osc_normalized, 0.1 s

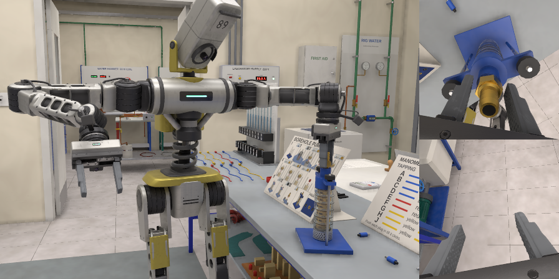R 454 -360 257, 72 1 -69, 1 -100 0, 65. L 404 309 259, 0 0 -100, 51 -86 0, 41. Base. Camera 1283 -461 476, -91 40 -13, 40 92 1

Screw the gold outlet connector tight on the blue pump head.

[0.000, 0.000, 0.000, 0.000, 0.000, 0.000, -0.19, 0.000, 0.000, 0.000, 0.000, 0.000, 0.324, 0.26, 0.000, 0.000, 0.000]
